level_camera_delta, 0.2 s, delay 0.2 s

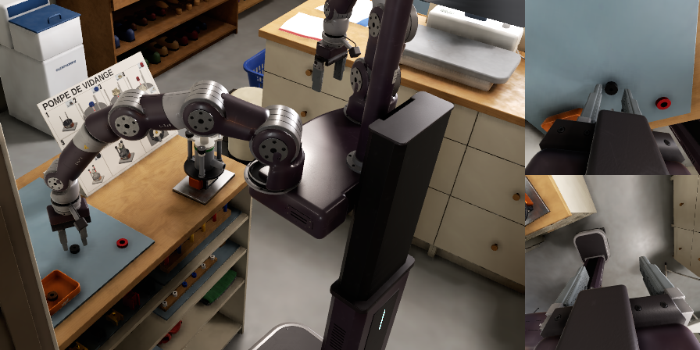R 245 849 1539, 0 100 0, 67 0 74, 94. L -424 1114 1091, 0 100 0, 90 0 43, 38. Base. Camera 1159, 4 62 78, 100 -6 0

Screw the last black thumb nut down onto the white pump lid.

R500500500500500500500 L499510501 B500500500
